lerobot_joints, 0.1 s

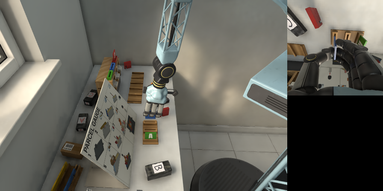R joints -34 53 1 120 -30 -4 -74, 519 335 110, 12 13 -98, -76 65 0, 0, tips 0 -12 176, 30 10 178, 0 10 178, -30 10 178. Torso joints 732. Base. Camera 17 814 840, 57 -48 -67, -65 -76 0
{"j1.pos": -34.3, "j2.pos": 53.2, "j3.pos": 0.6, "j4.pos": 120.3, "j5.pos": -30.2, "j6.pos": -3.8, "j7.pos": -74.2, "grip.pos": 0, "thumb_x.pos": 0.0, "thumb_y.pos": -12.3, "thumb_z.pos": 175.6, "index_x.pos": 30.3, "index_y.pos": 9.6, "index_z.pos": 177.9, "middle_x.pos": 0.0, "middle_y.pos": 10.0, "middle_z.pos": 178.0, "ring_x.pos": -30.3, "ring_y.pos": 10.1, "ring_z.pos": 177.8, "t1.pos": 731.6, "forward.pos": 0.0, "left.pos": 0.0, "turn_left.pos": 0.0}

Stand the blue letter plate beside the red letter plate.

{"j1.pos": -32.5, "j2.pos": 49.9, "j3.pos": 2.5, "j4.pos": 121.3, "j5.pos": -30.7, "j6.pos": -1.1, "j7.pos": -74.0, "grip.pos": 0, "thumb_x.pos": 0.0, "thumb_y.pos": 10.5, "thumb_z.pos": 163.8, "index_x.pos": 30.3, "index_y.pos": -2.6, "index_z.pos": 172.5, "middle_x.pos": 0.0, "middle_y.pos": -2.9, "middle_z.pos": 172.9, "ring_x.pos": -30.3, "ring_y.pos": -1.9, "ring_z.pos": 172.9, "t1.pos": 731.6, "forward.pos": 0.0, "left.pos": 0.0, "turn_left.pos": 0.0}
